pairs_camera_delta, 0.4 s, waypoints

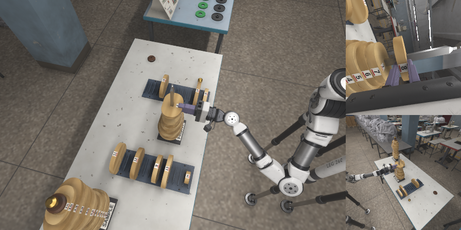R 36 -34 924, -97 -22 12, 0 -48 -88, 20. Base. Camera 1057, 1 -48 -88

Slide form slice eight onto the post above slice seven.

position x=+0 y=+12 z=+21 rotation rx=+0.0 ry=-0.4 rz=+0.4 grip=-20 | base forward=+0 left=+1 turn_left=+0.0
